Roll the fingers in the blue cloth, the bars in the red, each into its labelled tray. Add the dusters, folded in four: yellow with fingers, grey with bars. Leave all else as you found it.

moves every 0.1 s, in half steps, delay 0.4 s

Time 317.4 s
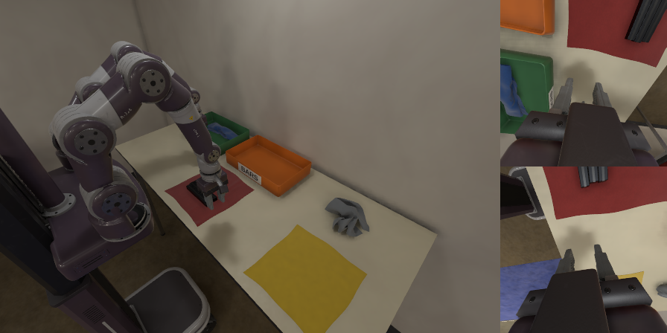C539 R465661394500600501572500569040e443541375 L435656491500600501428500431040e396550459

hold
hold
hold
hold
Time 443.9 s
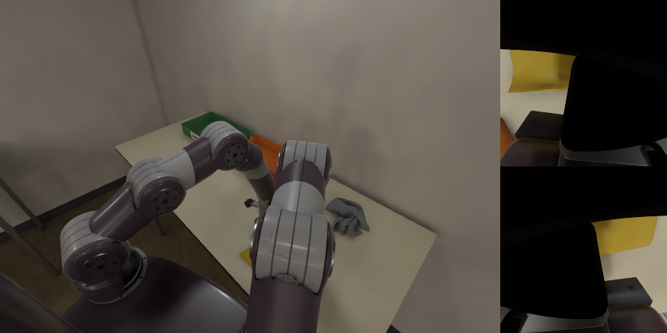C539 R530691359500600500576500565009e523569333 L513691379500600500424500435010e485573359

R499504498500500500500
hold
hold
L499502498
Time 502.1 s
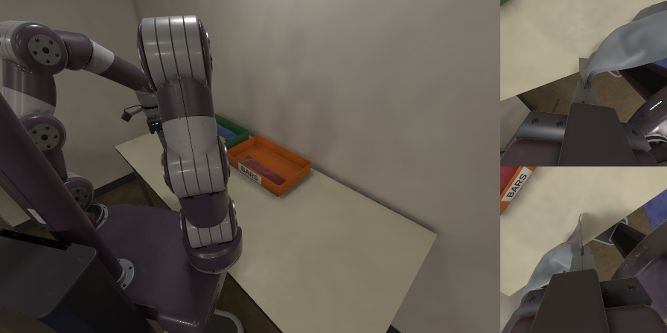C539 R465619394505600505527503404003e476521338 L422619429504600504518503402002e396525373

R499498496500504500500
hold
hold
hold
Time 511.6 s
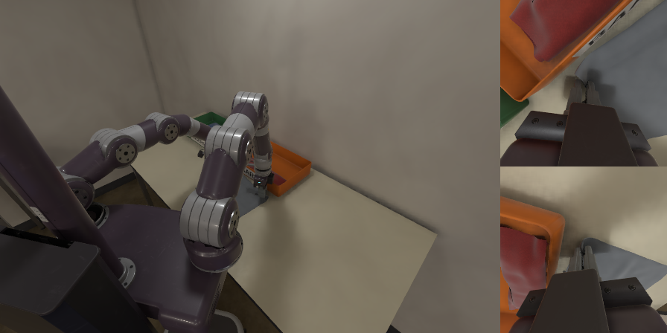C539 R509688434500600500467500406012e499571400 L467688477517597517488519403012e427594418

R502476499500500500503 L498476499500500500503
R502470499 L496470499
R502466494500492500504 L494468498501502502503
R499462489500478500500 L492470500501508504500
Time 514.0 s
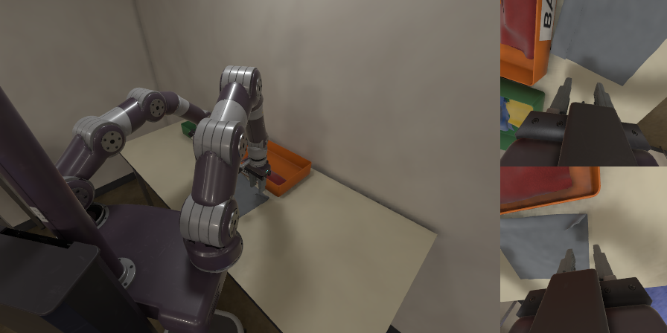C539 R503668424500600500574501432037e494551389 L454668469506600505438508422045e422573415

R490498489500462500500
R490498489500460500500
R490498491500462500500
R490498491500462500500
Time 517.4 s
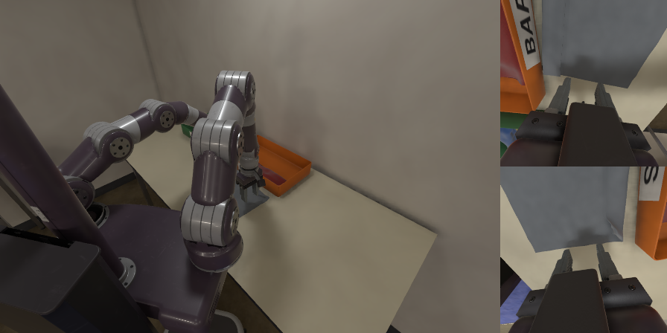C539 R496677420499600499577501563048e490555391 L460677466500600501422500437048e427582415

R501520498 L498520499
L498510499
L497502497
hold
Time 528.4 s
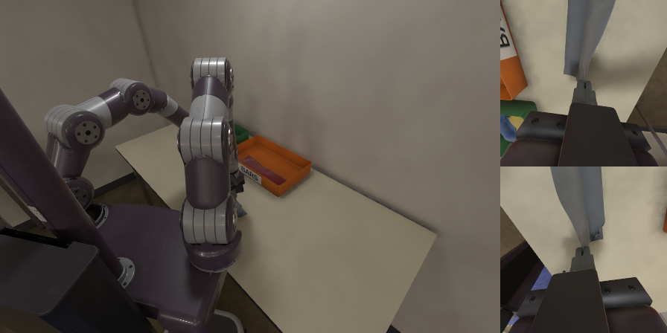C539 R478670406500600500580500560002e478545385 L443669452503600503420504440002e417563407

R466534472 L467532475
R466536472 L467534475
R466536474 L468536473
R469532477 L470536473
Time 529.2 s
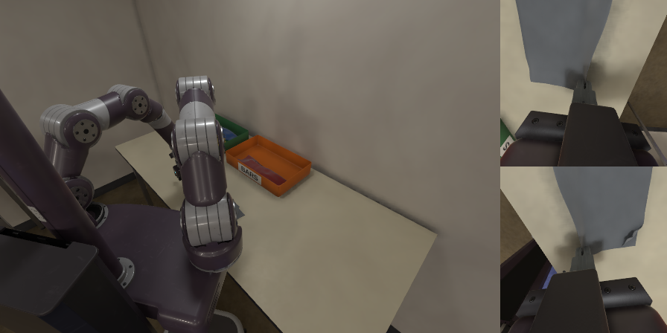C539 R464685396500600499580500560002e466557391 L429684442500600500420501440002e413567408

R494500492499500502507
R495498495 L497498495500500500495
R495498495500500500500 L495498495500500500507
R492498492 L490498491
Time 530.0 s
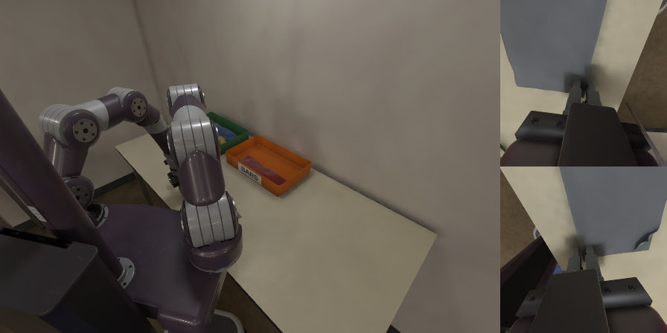C539 R459689392500600500580500560012e459562391 L424689438500600500420500440014e411570409

R478486482500500500504 L478486482500500500503
R482482483 L481480485
R485476486500500500508 L485476488500500500508
R493464494 L493466494
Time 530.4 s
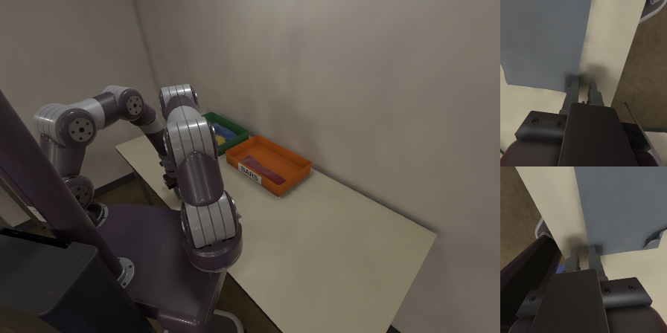C539 R454688388500600500580500560020e454561389 L419688434500600500420500440021e408567407

R500456500499500502508 L502458501500500500509
R504458501 L505456503
R506466502 L508462502
R504480501 L504478499
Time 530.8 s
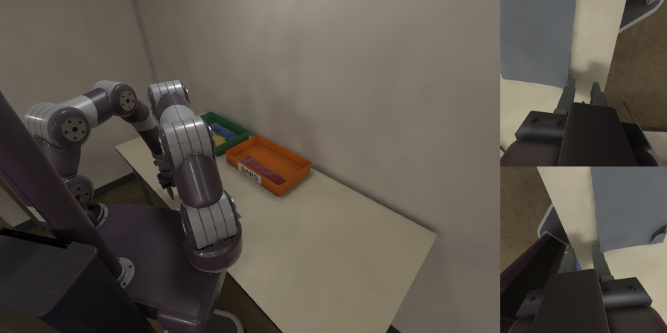C539 R451684385501600500580500560032e451558386 L416684432500600500420501440032e406564406

L502492499
hold
hold
hold
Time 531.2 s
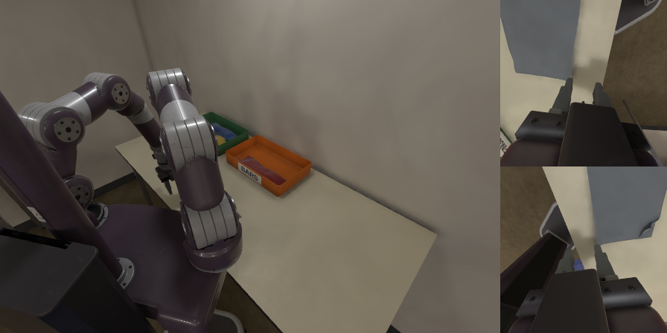C539 R452676386499600500580500560040e454549381 L417676432500600501420501440041e405557402

hold
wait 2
R501500496
L502498499
hold
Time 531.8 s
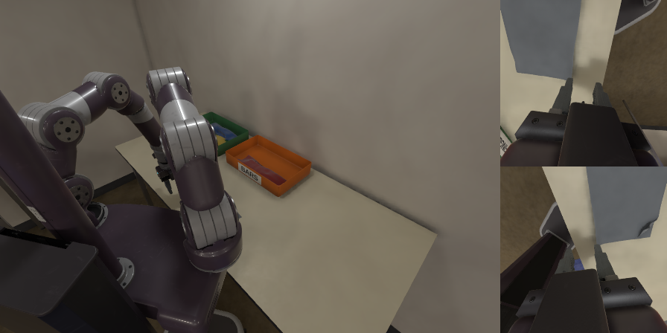C539 R452676386500600500580500560040e454549381 L417676433500600500420501440041e405557402

R501498498
hold
R514496508500508500503 L503498495500494500500
R540494521500520500500 L511498489500482500500
R558494532500528500494 L518496486500472500505
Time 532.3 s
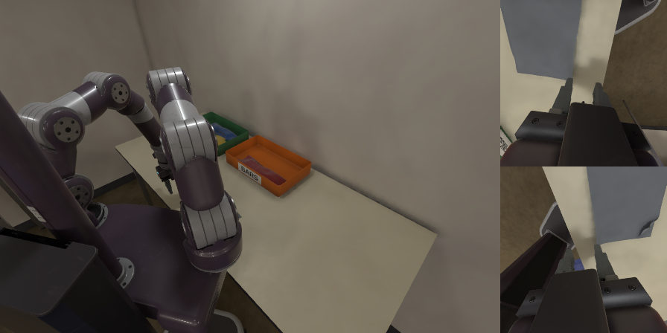C539 R452676386500600500580501560040e454550381 L417676433500600500420500440041e405557402

R560494539500532500500 L521496485500468500500
R556496538501532498494 L519496484500468500500
R554496539501532498500 L517496484500468500500
R549498540502532501500 L517494484500470500500
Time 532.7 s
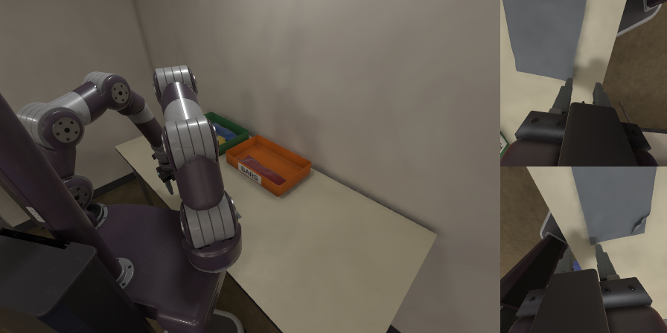C539 R458676390499600500587501550041e461549384 L419676431500600500428500431046e407557401

R547504540502532501500 L519496484500468500500
R545510541500532500500 L519498484498468499504
R543516539500532500500 L518498486498470499500
R537518531500532500500 L518496488500470500500
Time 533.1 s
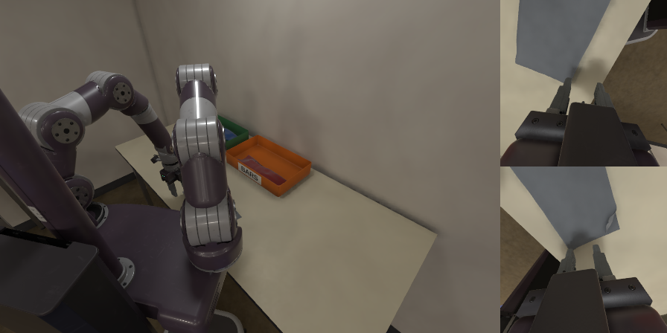C539 R470676398500600500596500529035e471550388 L423675428500600501445501416046e409556399

R527516522502532499500 L518496486500468500500
R516510510502526499500 L514498487500476500500
R506504502 L506498491500488500500
L501498496500498500503
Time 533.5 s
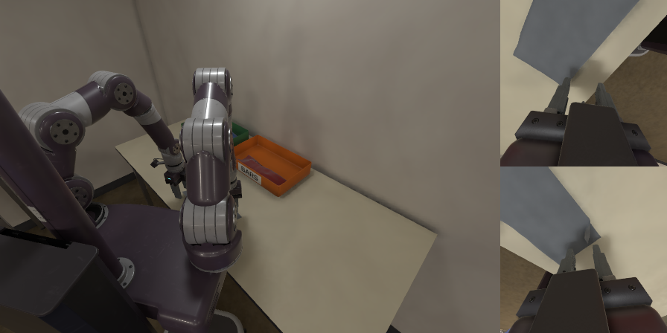C539 R479679406499600499600501506035e479554392 L427675426500600500466500406050e412555398

L498498499
R500498500500500500500 L498498499501500498496
hold
L501500498500500500500
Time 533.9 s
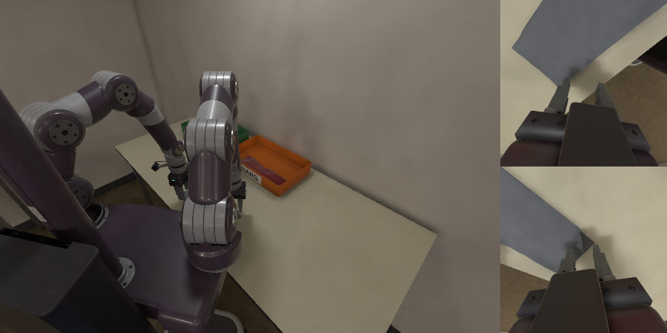C539 R481681408500600500600500494035e480555393 L429675424500600500477500403053e413555397

hold
hold
L499498498
hold
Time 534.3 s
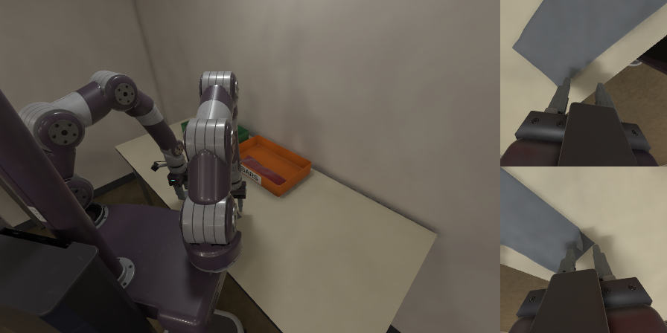C539 R481681408500600500600500494035e480555393 L429675424500600500477500403049e413555397

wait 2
R496504499 L511504490500486500500
R494510500 L524510482500472500500
R496512501 L529514479500464500500
R496512501 L528514481500464500500
R496512501 L525512484500466500500
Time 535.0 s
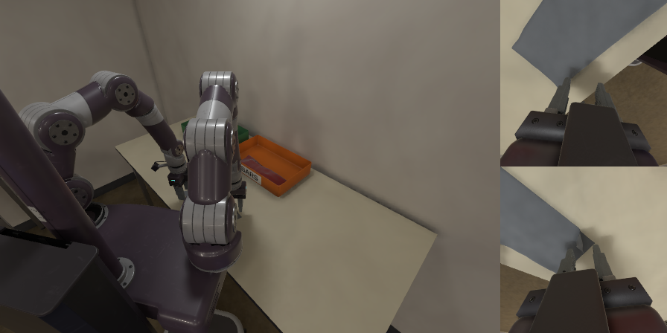C539 R481681408500600500600500494035e480556393 L429675424500600500478500403049e413555397

R496512501 L523512485501466498500
R494512500 L520514487501464498500
R494510500 L516514488500464500500
R496506501 L512516487500464500500
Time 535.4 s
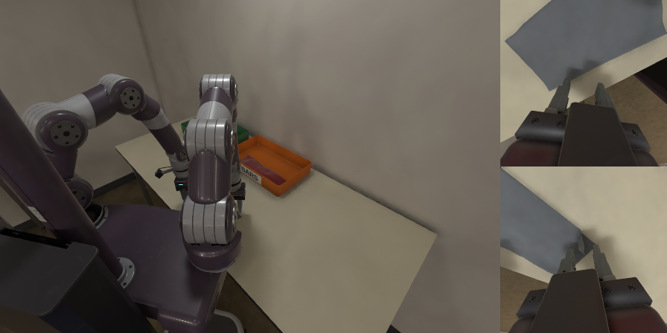C539 R480683408500600500600500494035e480558395 L434678421499600500500500400049e417557396

L510516486500466500500
L510514486501466498500
L509514488501464498500
L505514489500464500500
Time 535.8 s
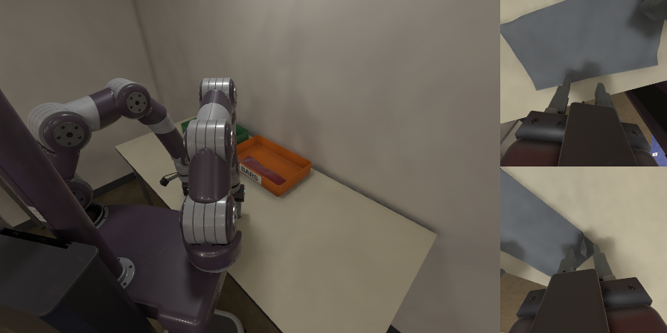C539 R479686409500600500600500494035e479560396 L439681418500600500526500403049e421560395

L504512493500468500500
L501506496500480500500
hold
hold
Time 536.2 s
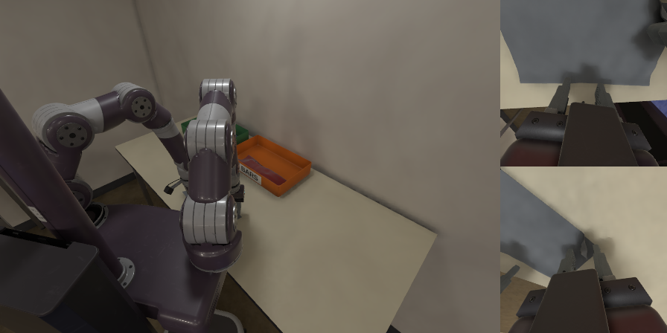C539 R479686409500600500600500494035e479560396 L441685416500600500553500415049e424563395

hold
hold
hold
hold
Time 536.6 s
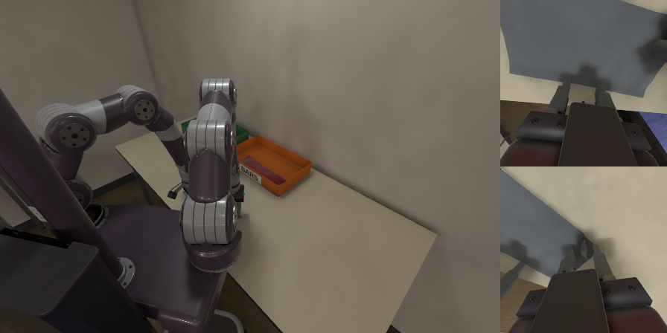C539 R479686409500600500600500494035e479560396 L441686415500600500562500422049e424564395

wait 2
R499504496 L496506499
R499510496 L496512501
R499512498 L498516501
R501510498 L499514502
R501506498 L500514500
R501506498 L501510498
R499504498
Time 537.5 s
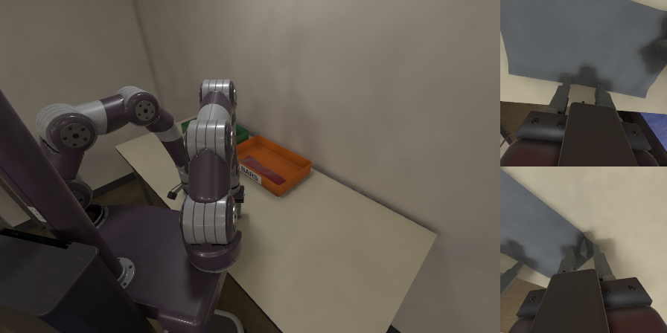C539 R479688409500600500600500494035e479562397 L441688415499600500562500422049e424565396

R499502498 L499500498
R501500498
R504500499
R509500498
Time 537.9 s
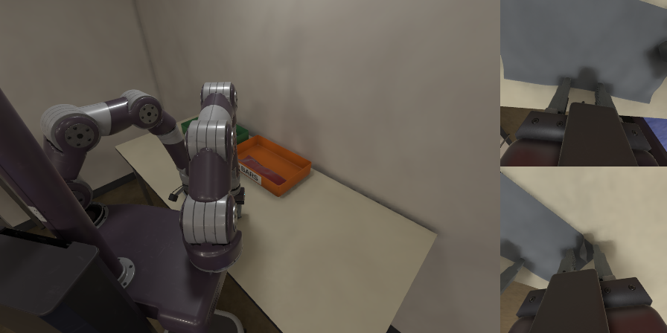C539 R479690409500600500600500494035e479563398 L441691416499600500562500422049e425568397

R513500497
R515498498
R518498496
R519498497
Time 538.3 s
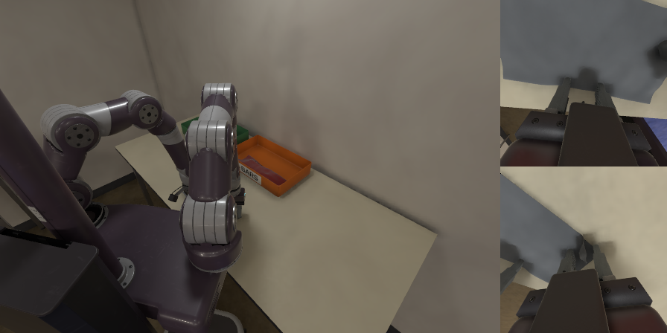C539 R480690409500600500600500494035e480564398 L441691416500600500562500422049e425568397

R519498497
R518498496
R516500496
R518500496
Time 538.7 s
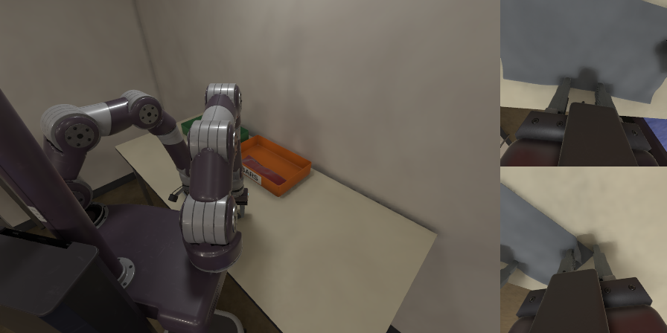C539 R483690408500600500600500494035e483564398 L441691416500600500562500422049e425568397

R517500498
R517498498
R517498498 L499500498500500500497
R515498500 L499500498500500500509
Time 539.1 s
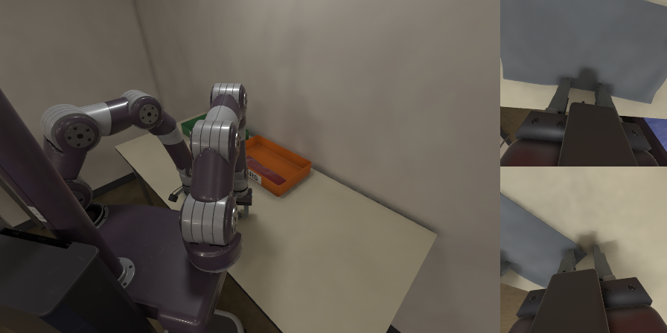C539 R487691408500600500600500494036e486564397 L441691416500600500562500422049e425568397

R511498499
R507494498
R505490497
R502484499
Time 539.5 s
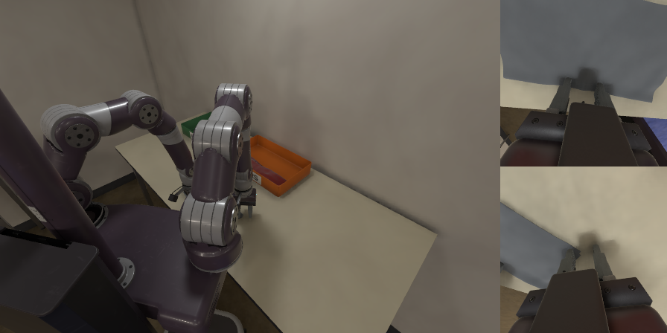C539 R491690408500600500600500494035e489564397 L441691416500600500562500422046e425568397

R500480500
R486476498
R471476499
R465478501
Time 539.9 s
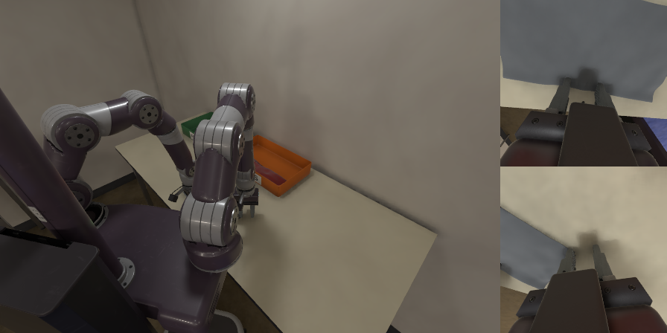C539 R493690408500600500600500494035e490563396 L441691416500600500562500422048e425568397

R465482501
R477488500
hold
hold
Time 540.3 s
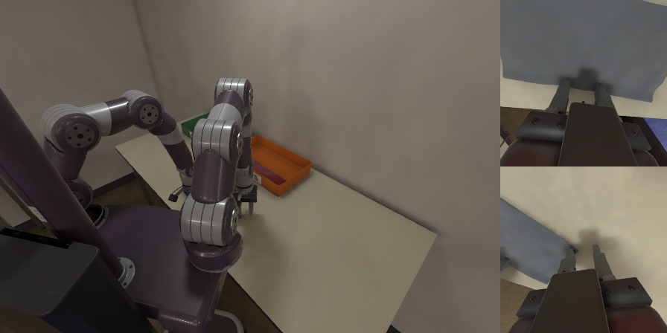C539 R489685408500600500600500494035e486558394 L441691416500600500562500422048e425568397

hold
hold
hold
hold
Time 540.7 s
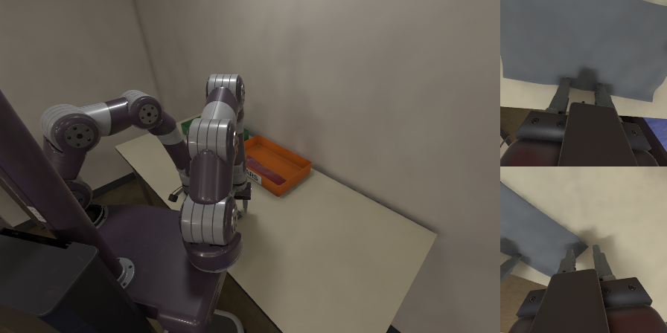C539 R486683408500600500600500494035e484557394 L441691416500600500562500422048e425568397

hold
R498498499
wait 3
R501496502500484500505
R505494505500468500500
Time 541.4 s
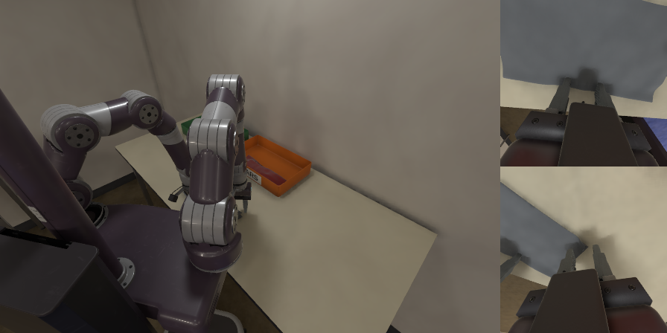C539 R486683409500600500600500494035e484557394 L441691416500600500562500422048e425568397

R504494507500462500500
R504494507500460500500
R504494507500460500500
R504492509500462500500
R504492509500462500500
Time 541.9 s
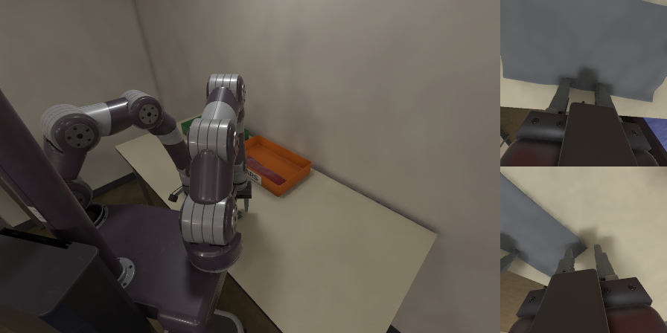C539 R486682409500600500600500509040e485557394 L441691416500600500562500422048e425568397

R503494511500460500500
R502496509500460500500
R500496508501462498504
R497496510502462499500
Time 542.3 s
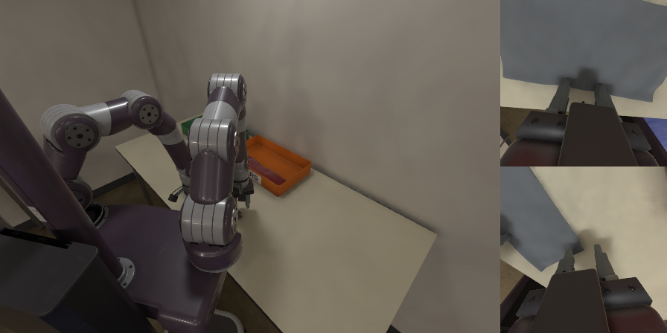C539 R487681412500600500593501537040e485556393 L441691416500600500562500422048e425568397

R497496510502460501500
R498496508500462500500
R496498507500462500500
R496498507500462500500
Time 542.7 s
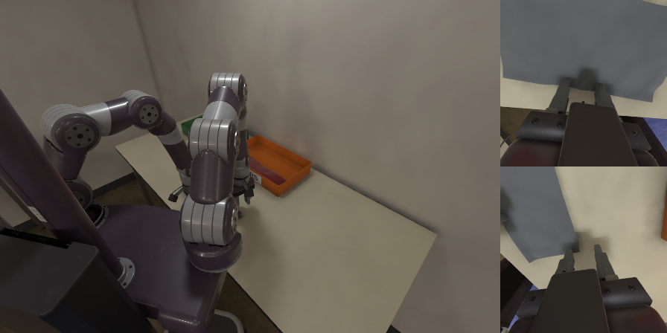C539 R488681414500600500578500562044e485556394 L441691416500600500562500422048e425568397

R496498507500462500500
R494498507500460500500
R492498508500462500500
R489498510500462500500
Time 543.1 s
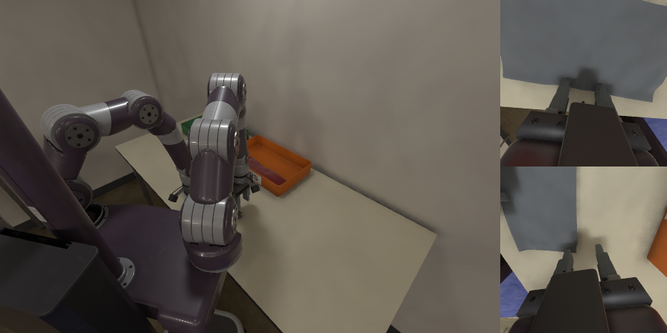C539 R487680416500600500561500580044e485557394 L441691416500600500562500422048e425568397

R487500511500462500504
R486500515502460501500
R485500517502460501500
R483500516500462500500
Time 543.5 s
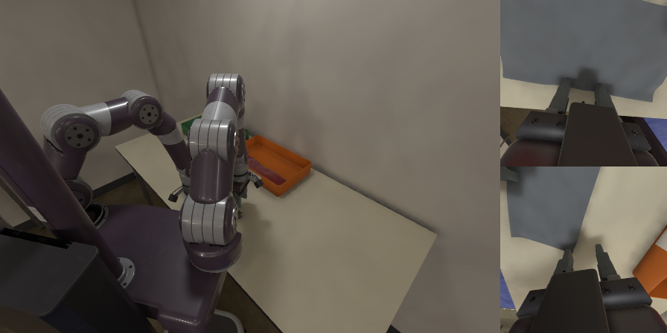C539 R486680418500600499532501595044e483557395 L441691416500600500562500422048e425568397

R481500518500462500500
R479500517500462500500
R480500520500462500503
R480500520502462501500
